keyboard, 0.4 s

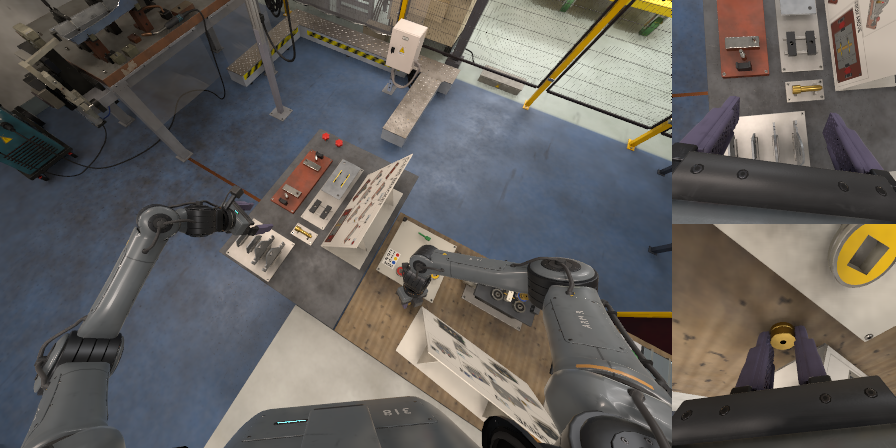R 281 921 31, 11 94 -32, 95 0 31, 26. L -256 682 290, 38 83 40, 69 3 -72, 94. Camera 932, 0 93 36, 100 0 0

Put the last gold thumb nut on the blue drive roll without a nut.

R> d1 r21 x26
